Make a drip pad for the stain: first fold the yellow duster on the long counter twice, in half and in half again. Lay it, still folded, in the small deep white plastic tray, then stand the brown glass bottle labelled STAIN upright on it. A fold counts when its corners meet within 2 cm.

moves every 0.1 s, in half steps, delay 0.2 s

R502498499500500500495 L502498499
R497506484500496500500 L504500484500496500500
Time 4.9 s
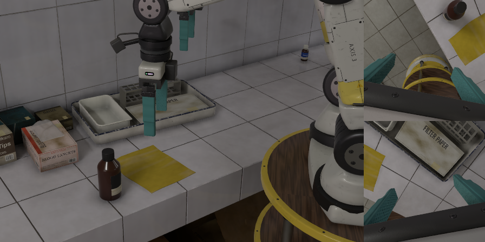C528 R504637636500600500518500598110e584550603 L485637510500600500517500598110e568547490

R489518463500488500488 L505500459500490500500
R481528441500480500500 L506498434500484500500
R473536427500474500489 L508498419500480500500
R471540421500470500500 L509500410500478500500
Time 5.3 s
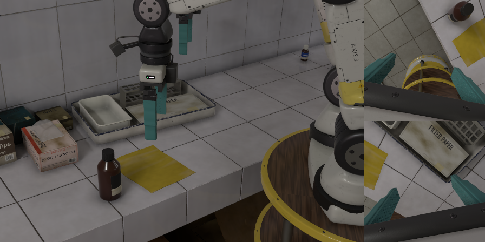C528 R501641629500600500509500600098e582550602 L486637502500600500510500599110e570546488

R470542417501470502492 L508500404500476500500
R469542413501470502500 L509498408500478500500
R469542413500468500492 L508498419500480500500
R471544415500468500500 L506498434498484501500
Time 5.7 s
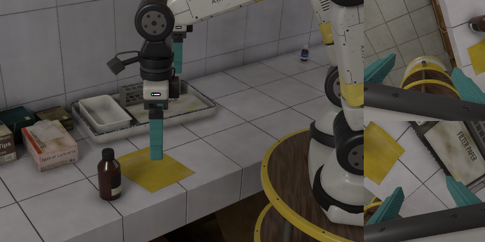C528 R493651608500600500483500599075e576552599 L487638480501600501491499600110e572546484

R469544415498468501492 L506498448498486501500
R471540421499468502500 L507498467
R476536430501466502495 L505500488500496500500
R476536432500468500500
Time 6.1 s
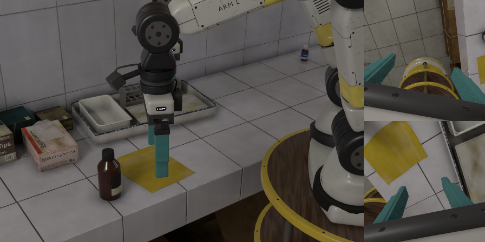C528 R487660592500600500462500593067e567555596 L488638470500600500483500599110e572546482

R473538427498476501495
R475540428499480502500 L502498499
R476538432501482502497
R480532443500484500500
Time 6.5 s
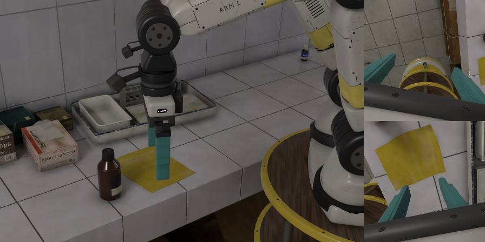C528 R481669577500600500444500583057e558560592 L488638470500600500482500598110e572546482

R485526456500486500500
R492516473499490502500
R497506490
R502500499
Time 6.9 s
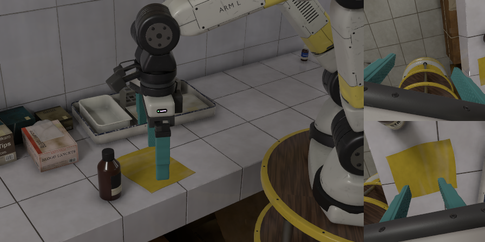C528 R477675566500600500435500576054e552564588 L488638470500600500482500598110e572546482

R502498501500500500500
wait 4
R504498501 L503498503
hold
hold
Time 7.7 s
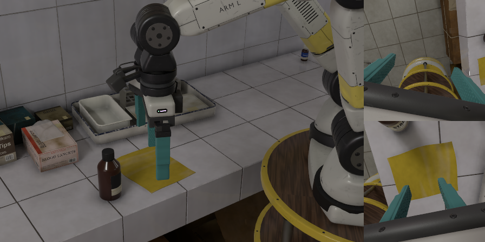C528 R477675566500600500435500576054e552564588 L488638470500600500482500598110e572546482

R502502501
R505522503500498500500
R507546504500494500500
R508564506500492500500 L502498501
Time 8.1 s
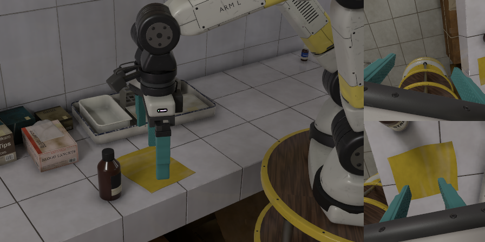C528 R477677566500600500435500576054e551564588 L488638470500600500482500598110e572546482

R509574508500490500500
R510580505500490500500
R507578504500492500500
R507568502
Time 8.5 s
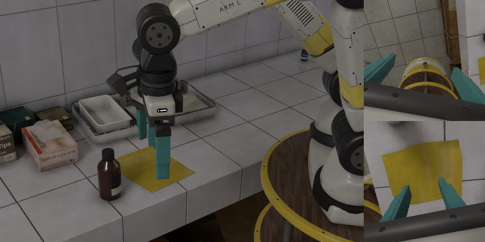C528 R479690567500600500430500572054e545570589 L488637470500600500482500598110e572546482

R505556503
R502542501
R502528501
R502514499
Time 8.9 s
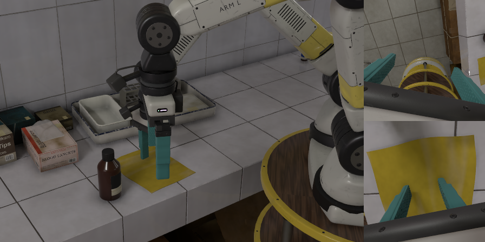C528 R479705568501600500429500570054e539576588 L488637470500600500482500598110e573546482

hold
hold
hold
R502506501498498501500
R502504499
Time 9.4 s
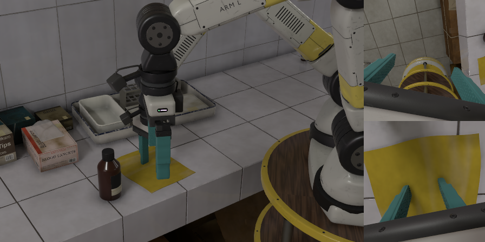C528 R479707568500600500429500570054e539577588 L488637470500600500482500598110e572546482

hold
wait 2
R504504501500500500490
R504504501500500500490
R504504501499500498490
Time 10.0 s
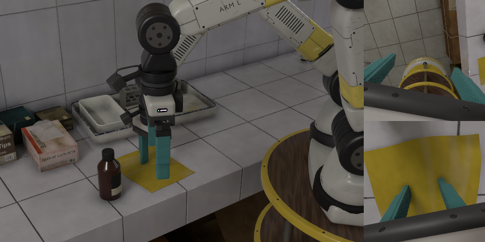C528 R479707568500600500428500569054e539577588 L488637470500600500482500598110e572546482

R505504503499500498490
R507504502500500500490
R507504504500500500490
R507504504499500498490
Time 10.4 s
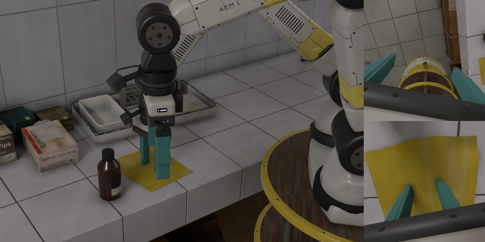C528 R479707568500600500428500569044e539577588 L488637470500600500482500598110e572546482

R507504502499500498490
R507504504500500500490
R507504504500500500490
R507504504499500498490
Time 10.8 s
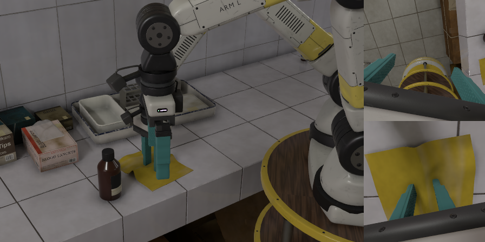C528 R480707568499600500428500569028e539576589 L488637470500600500482500598110e572546482

R507504502499500498490
R505504503499500498491
R505504503500500500493
R505504503500500500495
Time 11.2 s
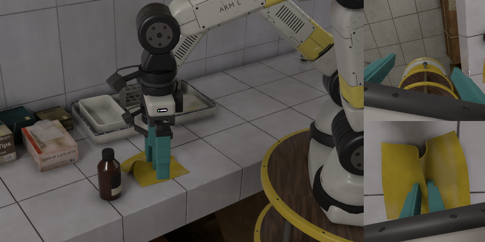C528 R480707569500600499428500569005e539576589 L488637470500600500482500598110e572546482

hold
hold
R493480512502502501500
R482458524503504503500
R473442529503504503500
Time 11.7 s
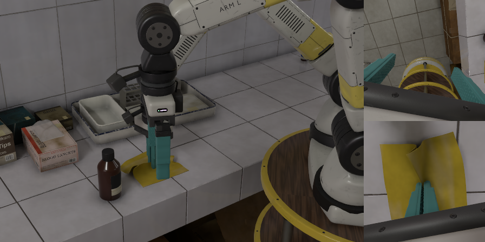C528 R480707569500600500428500569002e540576589 L488637470500600500482500598110e572546482

R471436529505504503500
R474434524508504506500
R483440513509504510500
R509468487514504513500
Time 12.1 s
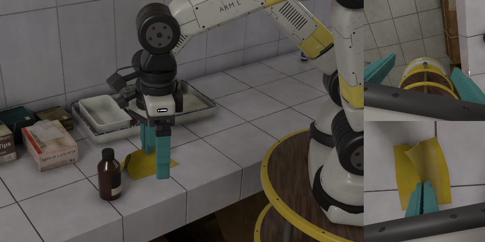C528 R474694575497600503430496572002e544571590 L488637470500600500482500598110e572546482

R531498464519502515500
R542516450522500519500
R544522452522500519500
R543528454524500520500
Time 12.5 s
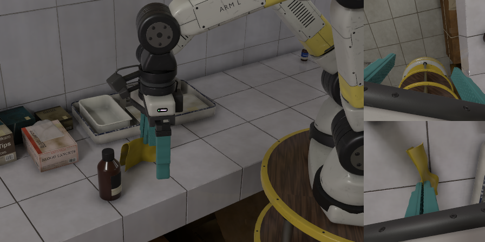C528 R478690570485597517433478571002e550564578 L488637470500600500482500598110e572546482

R540534457527500521500 L502498501
R535540463525500522500
R529544471523500521500
R522542477520500517500
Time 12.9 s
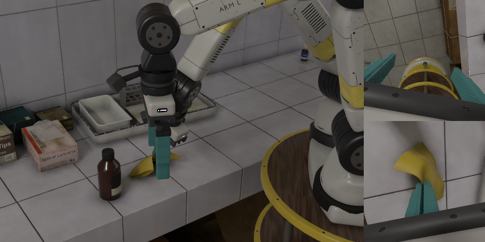C528 R485697561472591532438458566002e554564551 L488637470500600500482500598110e572546482

R516534485517500514514
R510516493510500507500
R506500498503500503516
R504494501
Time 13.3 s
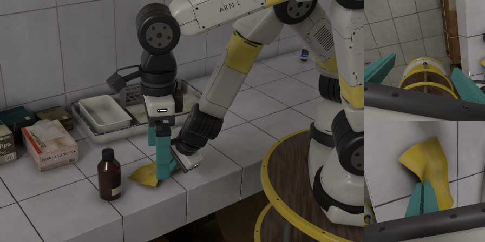C528 R489705556462582544443442559002e557572529 L488637470500600500482500598110e572546482

R507490496500500500513
R515474485
R518456482500502500506
R512458490496512501500
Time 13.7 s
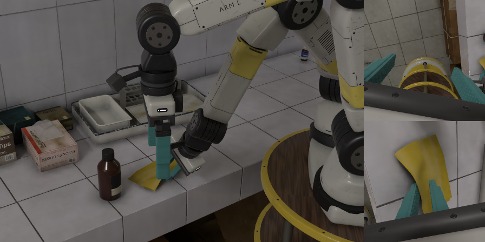C528 R491702555462581544444441558021e560570530 L488637470500600500482500598110e572546482

R502472501490522501507
R498484507485528500500
R500488506485532500508
R500490508486534502500
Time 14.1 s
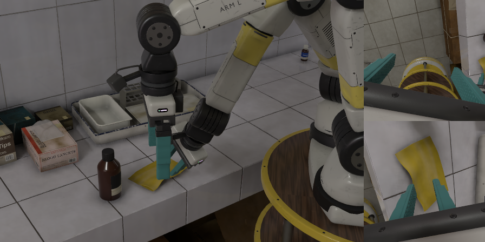C528 R492696554466583544451444567034e561565538 L488637470500600500482500598110e572546482

R496492509484534503507
R495492510484534501500
R495490510485534500507
R495490510486534502500
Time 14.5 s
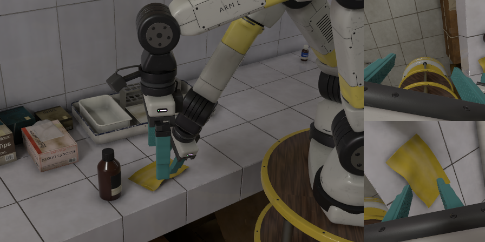C528 R490694556478588541474454585049e558564545 L488637470500600500482500598110e572546482

R493490510484532503508
R493490512484532503500
R493490512484534503507
R492490509485534500500
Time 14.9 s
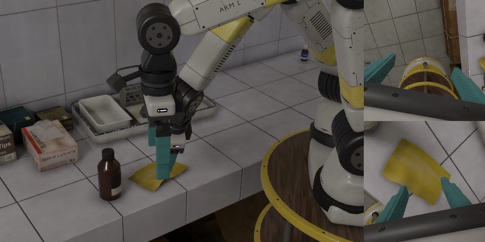C528 R489692558487592536498464593064e555564551 L488637470500600500482500598110e572546482

R492490509485534500507
R493490510484534503500
R493490512484534503508
R493490510484532501500
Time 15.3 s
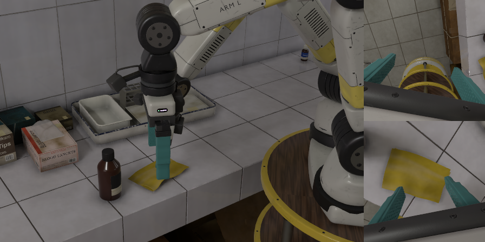C528 R487690559494596528520473594078e553564557 L488637470500600500482500598110e572546482

R492490509485532500507
R492488509486534502500
R490488509484534503507
R490490509484532503500
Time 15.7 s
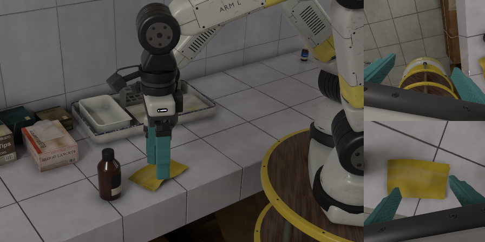C528 R485688561499598518543484589093e552564563 L488637470500600500482500598110e572546482

R490490509486532502506
R492490509486530502500
R494490508488528501504
R495492506490522501500
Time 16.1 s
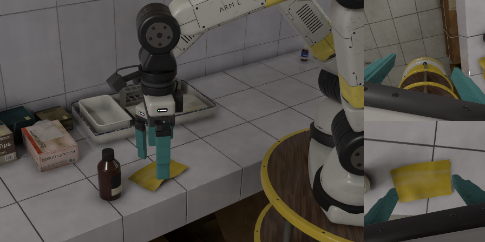C528 R482686563500600507565494576106e551564568 L488637470500600500482500598110e572546482

R495494506492516500500
hold
R501498502498502501500
hold
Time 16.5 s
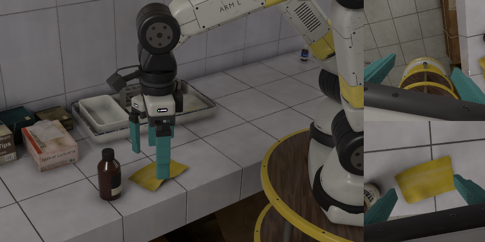C528 R480684564501600500575499566110e551564571 L488637470500600500482500598110e572546482

hold
R511520495500492500500
R518542489500484500500
R521556486501478502500
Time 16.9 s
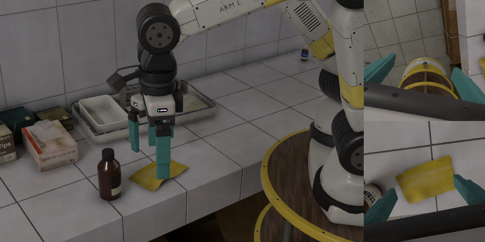C528 R481686563500600500574500567110e550564571 L488637470500600500482500598110e572546482

R519560486501478502500
R512560490500486500500
R507556496
R504544499
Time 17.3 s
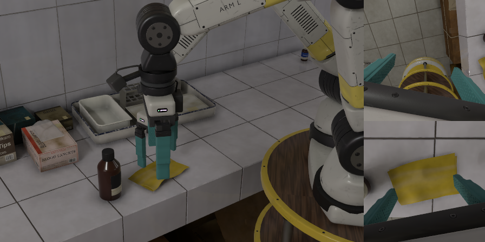C528 R484698561500600500564500577110e546568569 L488637470500600500482500598110e572546482

R502532501
R502516501
hold
hold
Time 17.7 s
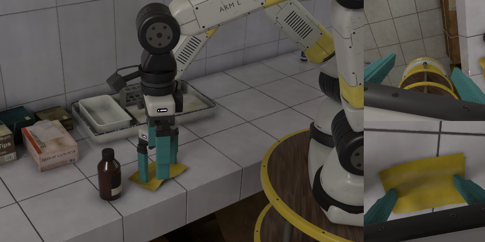C528 R484707560500600500564500577110e542572569 L488637470500600500482500598110e573546482

hold
hold
R502502501
R502504501
hold
R502506501
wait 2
R502506499500500500490
R504506499
R504506499501500502490
R506506498
hold
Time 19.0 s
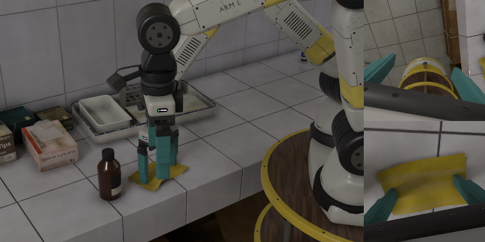C528 R484707560500600500564500577110e542572568 L488637470500600500482500598110e572546482

R506506498499502498490
R508506498498500499490
R508506498498500501490
R508506498500500500490
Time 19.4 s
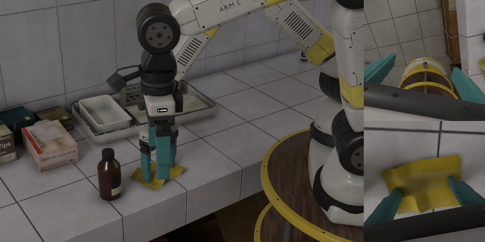C528 R485707560500600500564500577090e542572568 L488637470500600500482500598110e572546482

R508506498500500500490
hold
hold
R506504498500500500490
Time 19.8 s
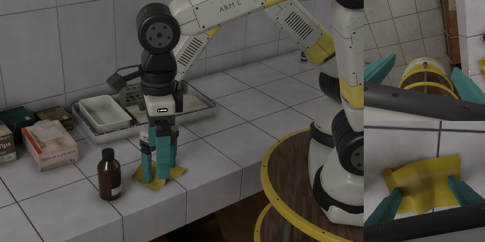C528 R485707559499600500564500577089e543571568 L488637470500600500482500598110e572546482

R506504498500500500490
R506506498498500501490
R508504498498500501490
R508504498499500498490
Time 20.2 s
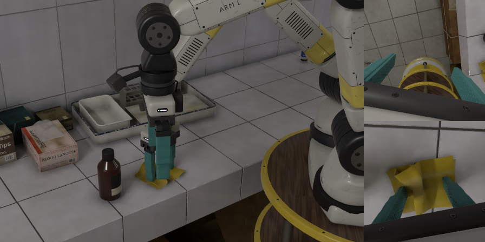C528 R486707559499600500564500577071e543571568 L488637470500600500482500598110e572546482

R506504498
R506504498
R506504498500500500490
R508504498500500500490
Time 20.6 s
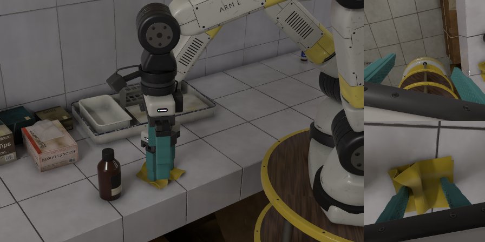C528 R486707559500600500564500577061e543571568 L488637470500600500482500598110e572546482

R508504498500500500490
hold
R506504498500500500490
R506504498500500500490
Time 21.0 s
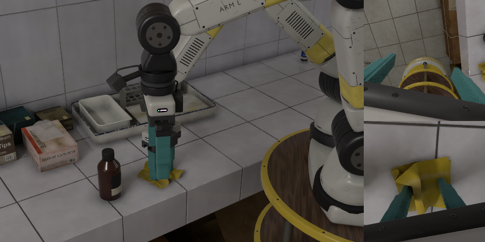C528 R487707558500600500564500577051e543571567 L488637470500600500482500598110e572546482

R506506498500500500490
R506506498498500501490
R506504498498500499490
R506504498499500498490
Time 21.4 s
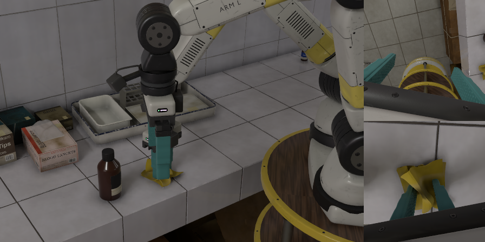C528 R487707558499600500564500577032e543571567 L488637470500600500482500598110e572546482

R504504499500500500490
R504504499500500500490
R504504501500500500493
R504504501500500500493
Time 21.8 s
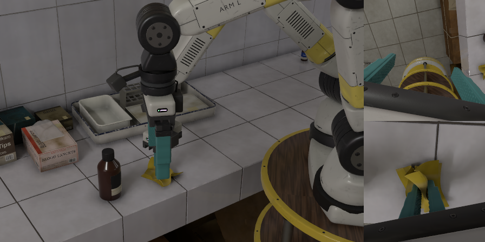C528 R487707558499600500564500577014e543571567 L488637470500600500482500598110e572546482

hold
R502498501500500500500
R499490496491500505500
R495476489481502514500
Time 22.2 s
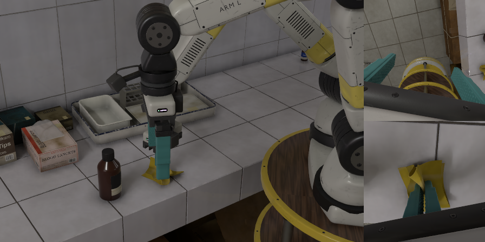C528 R487707558499600500564500577006e544570567 L488637470500600500482500598110e572546482

R492464486474502520500
R489458484473500522500
R488460489473500522500
R491464490471500521500
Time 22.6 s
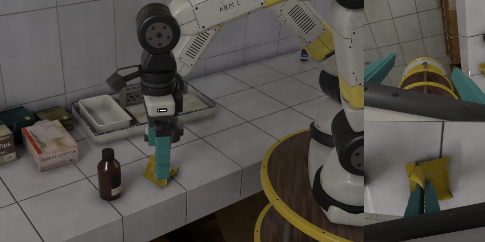C528 R485701555488598486563518575005e549565579 L488637470500600500482500598110e572546482

R499478496471500521495
R506492505471500523500
R512502511473500522500
R513510515473500522500
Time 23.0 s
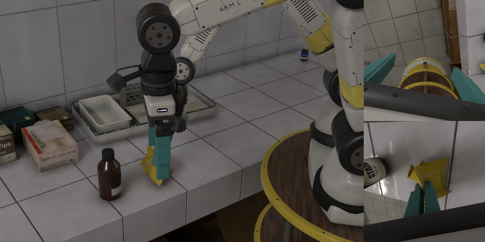C528 R484696553473590467558543569005e554566601 L488637470501600500482500598110e572546482

R516514520475498522500
R522514527478500519500
R528516532481500514500
R533520536486500510500
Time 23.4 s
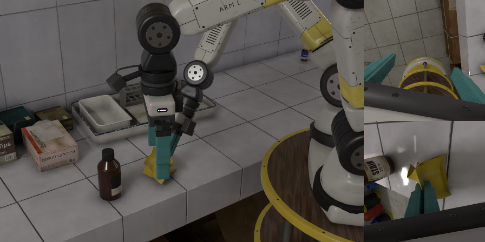C528 R487698557460578452550563560004e559581632 L488637470501600500482500598110e572546482

R533524536491500507500
R530524531
R521516521
hold
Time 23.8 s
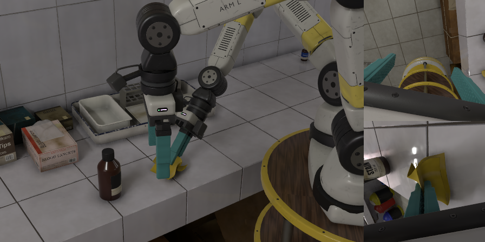C528 R494703566455571446545571554004e568593649 L488637470500600500482500598110e572546482

hold
R502500499
R498484494
R492464486
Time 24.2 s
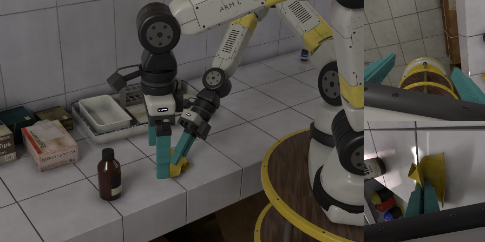C528 R495704567455571446545571554004e570594650 L488637470500600500482500598110e572546482

R485454477498498501500
R477456471
R474464466497500503500
R472470462495500506500
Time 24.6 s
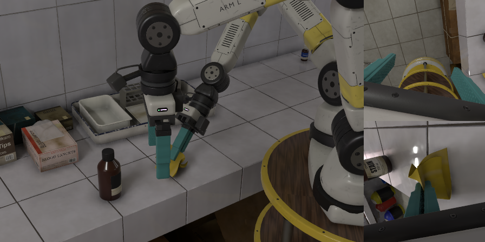C528 R492696564455570445545571554004e569587645 L488637470500600500482500598110e572546482

R474476468495500506500
R480482473495500504500
R489490484
hold
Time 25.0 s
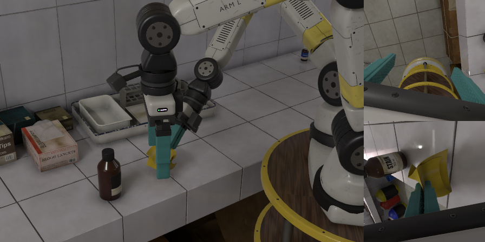C528 R486690556453567443543574552004e565587642 L488637470500600500482500598110e572546482

R502498499
hold
hold
hold
hold
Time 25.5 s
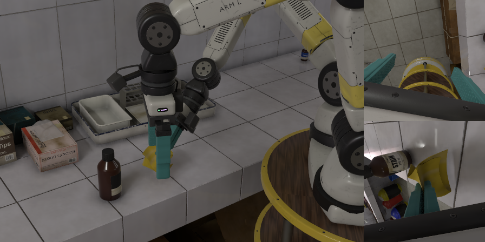C528 R485690555453567442543574551004e565587642 L488637470500600500482500598110e572546482

R501498498
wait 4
R499506496488500510500
R495510491478500519500
R494510493474500524500
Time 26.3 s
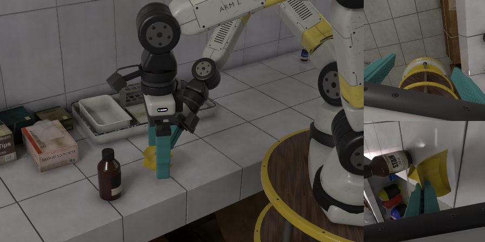C528 R485691554452564441541577549004e565592645 L488637470500600500482500598110e572546482

R496508495474500524500
R501510502477502521500
R507514509484502515500
R515518516490500507500
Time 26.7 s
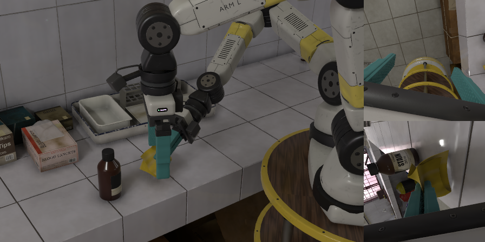C528 R484693553443546432529589535004e572624662 L488637470500600500482500598110e572546482

R524520524
R527516528501500498500
R527510530505500496500
R528508532505500496500
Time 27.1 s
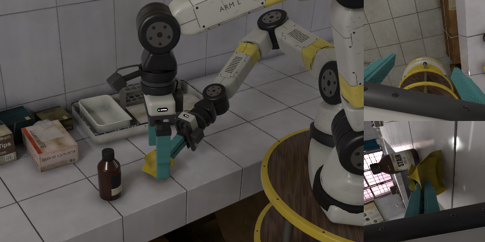C528 R487697558441539429525592530004e581634667 L488637470500600500482500598110e572546482

R528506532507500496500
R530508531510500491500
R530512533515500485500
R528514532520498484500
